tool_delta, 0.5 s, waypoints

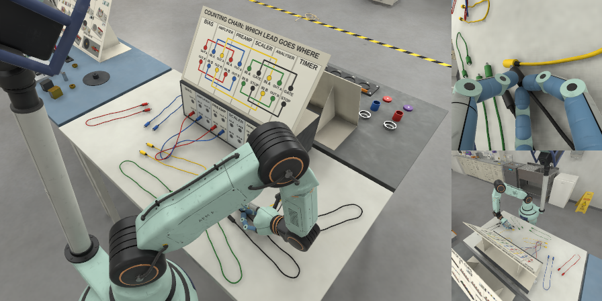R 71 910 575, -57 55 60, 39 83 -40, 9, tips 0 -20 147, 8 -1 141, -8 -2 141. Base. Camera 925, 0 72 69, 100 0 0

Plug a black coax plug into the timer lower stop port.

R500504464500500500503t500501500i482497489m518497488 B500500500
